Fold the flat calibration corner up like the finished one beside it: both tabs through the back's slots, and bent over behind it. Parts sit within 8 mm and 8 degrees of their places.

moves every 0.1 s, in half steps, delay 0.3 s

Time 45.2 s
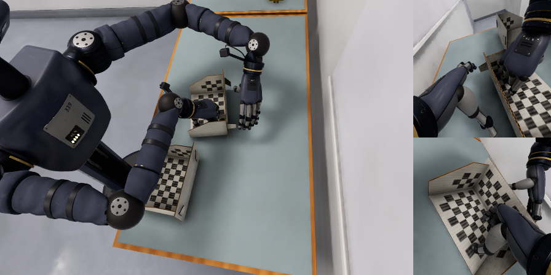C561 R476685371500600500587500550045t514506623i515589624m506543574r490541566l479539560e433637281 L504675372466594500496499600096t515537606i521370607m504370608r487369604l470377586e461628445

L501502526
L503502532500500500500
L499502532500504500500
Ri500491501 L497502526500506500500
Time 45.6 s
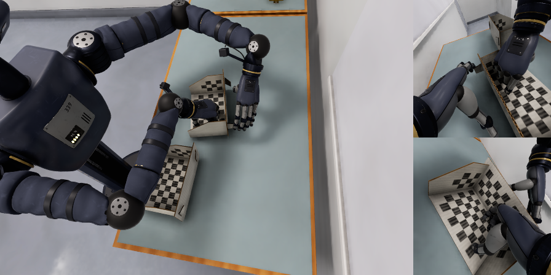C561 R476685371500600500587500550045t514506623i515589624m506543574r490541566l479539560e433637281 L502675375466594502502499600096t515537606i521370606m504370608r487369604l470377586e460628446

L493502520i501502502
L487502513500498502500
L484504507500494502500i502504503
Ri501491501 L484504501500490500500
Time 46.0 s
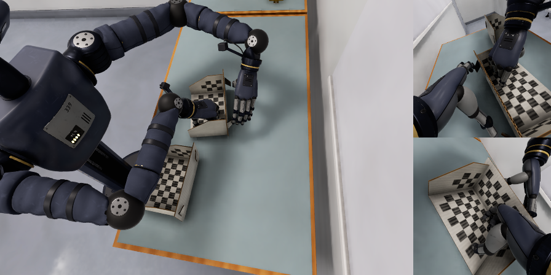C561 R476685371500600500587500550045t514506623i515589624m506543574r490541566l479539560e433637281 L501675380467594503504498600096t515537606i520368605m504370608r487369604l470377586e458628449

L486504499500488500500i503504503
L486504499500488502500t502500500i503504503
L492504500500492502500
L496506500i504503502
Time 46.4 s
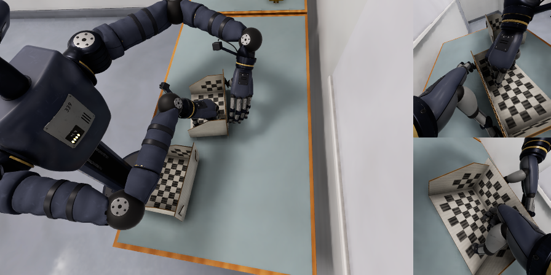C561 R476685371500600500587500550045t514506623i515589624m506543574r490541566l479539560e433637281 L497675381466594501497498600096t513536606i520370606m504370608r487369604l470377586e455627453

Ri501492500 Lt506500500
hold
Lt507500501
Lt508500501i504502502
L498504500500500500500
Lt509500501
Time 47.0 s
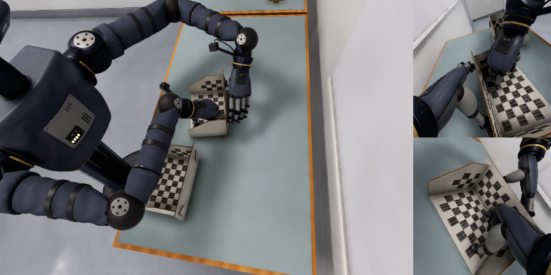C561 R476685371500600500587500550045t514506623i515589624m506543574r490541566l479539560e433637281 L496675381466594499494498600096t512536606i520371607m504370608r487369604l470377586e454627455

Li504502502
Ri501493500 Lt509500500
L496506500t509500500i504502502
Lt510500500
L496504500500502500500
Ri500493501
Lt509499500i505502501
hold
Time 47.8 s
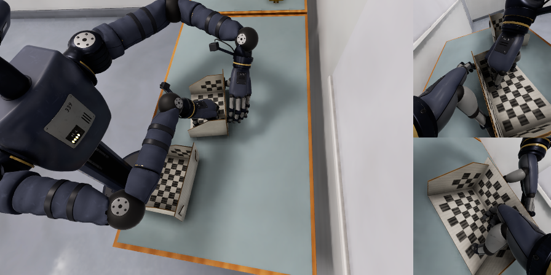C561 R476685371500600500587500550046t514506623i515589624m506543574r490541566l479539560e433637281 L496675381466594500495499600096t514537606i521370607m504370608r487369604l470377586e454627455

hold
hold
Ri500494501
Lt509500500
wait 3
Li506503502
Ri501495500
hold
Lt509500499
hold
Ri500495501
Lt508501499
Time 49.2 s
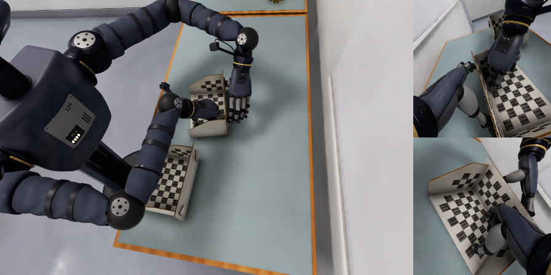C561 R476685371500600500587500550046t514505623i515589624m506543574r490541566l479539560e433637281 L496675381466594499495499600096t516536606i521370607m504370608r487369604l470377586e454627455

Lt507501499
Ri500496501 Li506502502
Lt506501499
hold
Lt505501498
hold
Lt505501498
Ri500497500
Lt505502498
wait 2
Lt505502498i506502501
L496504498
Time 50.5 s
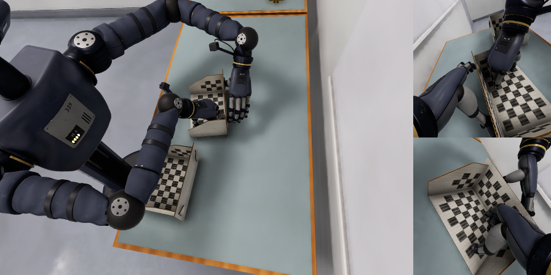C561 R476685371500600500586500550045t514506623i515589624m506543574r490541566l479539560e433637281 L496675381466594499494499600096t514537605i521371607m504370608r487369604l469376585e454627455

hold
Lt505502498
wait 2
Ri499497501 L502502498
L510502498t505502498
L514502497i505501501
Ri500497500 L516502497t503502498
L518502499t502502498i501500500
L516502501t501502498
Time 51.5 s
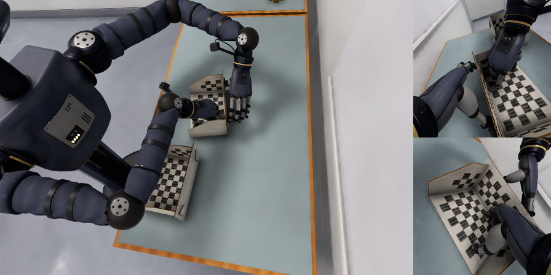C561 R476685372500600500586500550045t513506623i515589624m506543574r490541566l479539560e433637281 L497675381466594499494499600096t517537605i524371607m504370608r487369604l469376585e455628454

L516504501t500502498i500499500e504496494
R502528494 L516504501t498501499i499499500e504496494
R502518494 L514504501t497499501i496499500e504498494
R502498494 L514502503e502498496
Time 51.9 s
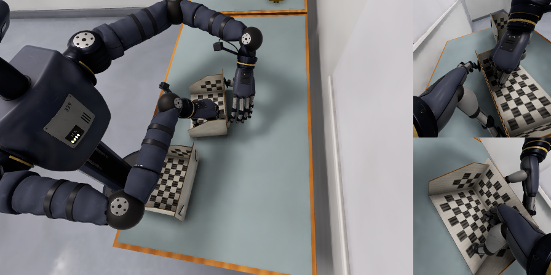C561 R476685371500600500586500550045t513507623i515590624m506543574r490541566l479539560e433637281 L500675380466594500495498600096t518538605i526371608m504370608r487369604l469376585e456628452

R502462496 L512492505
R500424498t500498500 L508478504500498500500
R498402500t500491500i500502500e510436502 L504458508
R500400500t500490500e508404498 L503446512
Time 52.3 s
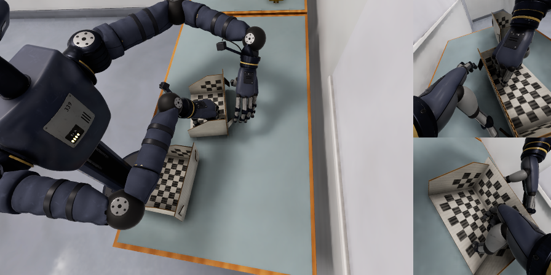C561 R476684371499600499587501550036t514514623i515587624m506543574r490541566l479539560e433634280 L503675381466594500495498600096t516537605i522370607m504370608r487369604l469376585e457627451

R499404488e501396488 L507444512
R497410470e491406474 L510444510500498502500
R494422450e482424453 L510446508
R491434436e478448445 L508446508500498500500
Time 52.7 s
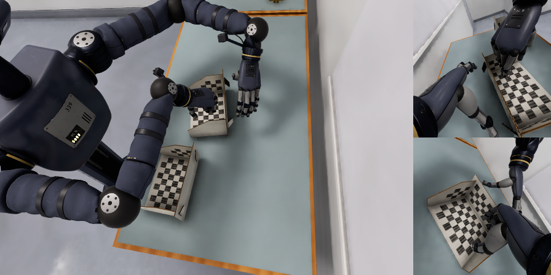C561 R476664371500600499587501550045t515506623i515588624m506543574r490541566l479539560e435616279 L504666383466594499494499600096t516537606i522370607m504370608r487369604l469376585e457624451

R489438427i500501500 L510444510
R489444427 L509446514
R491456442 L508458510502498500500
R494470460 L504472506
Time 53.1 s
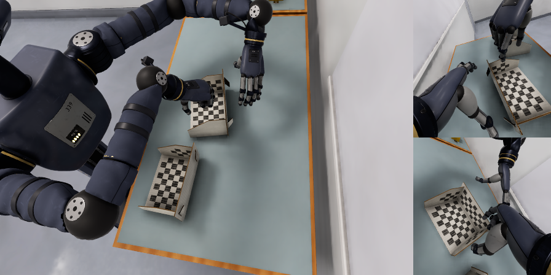C561 R475647359500600499587501550046t515505623i515589624m506543574r490541566l479539560e430604267 L506654385466594498492499600096t516537606i522370607m504370608r487369604l469376585e458620450

R497484480 L502486504500500500500
hold
R500500500
hold
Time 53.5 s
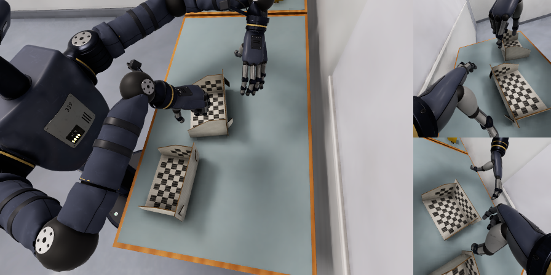C561 R473638348500600499587501550047t515505623i515589624m506543574r490541566l479539560e426601259 L508645387466594499491498600096t516537606i522370607m504370608r487369604l469376585e458618449

hold
hold
L498500500
R498502500 L496498498
hold
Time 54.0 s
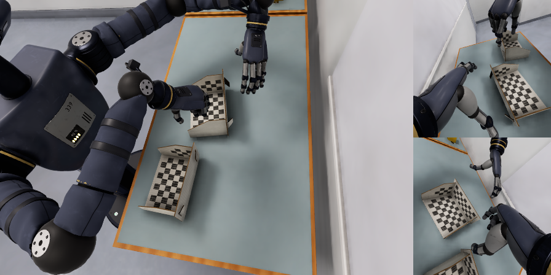C561 R473638348499600499587501550047t515505623i515589624m506543574r490541566l479539560e426601260 L508645387466594499492499600096t516537606i522370607m504370608r487369604l469376585e459618449

hold
hold
hold
hold
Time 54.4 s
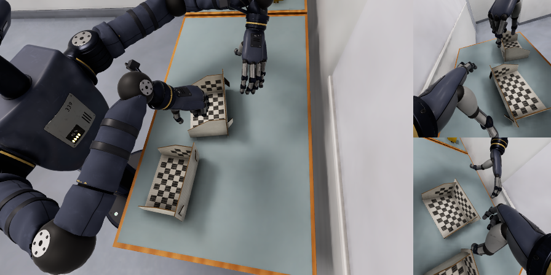C561 R473638348499600499587501550047t515505623i515589624m506543574r490541566l479539560e426601259 L507645387466594499492499600096t516537606i522370607m504370608r487369604l469376585e458618450

hold
hold
hold
hold
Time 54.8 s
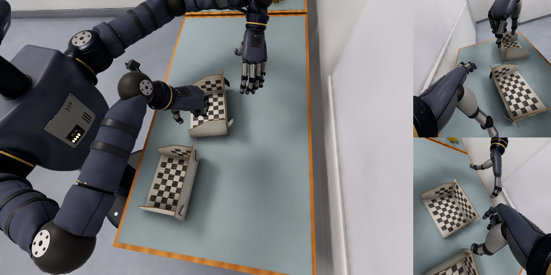C561 R473638348499600499587501550047t515505623i515589624m506543574r490541566l479539560e426601259 L507645387466594499492499600096t516537606i522370607m504370608r487369604l469376585e458618450

hold
hold
hold
hold
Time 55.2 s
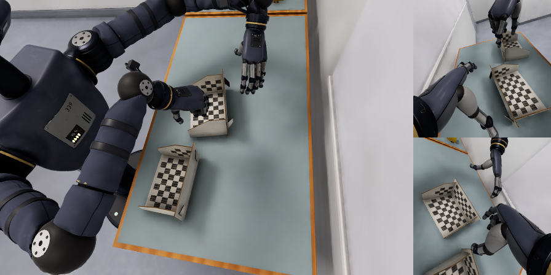C561 R473638348499600499587501550047t515505623i515589624m506543574r490541566l479539560e426601259 L507645387466594499492499600096t516537606i522370607m504370608r487369604l469376585e458618450

done
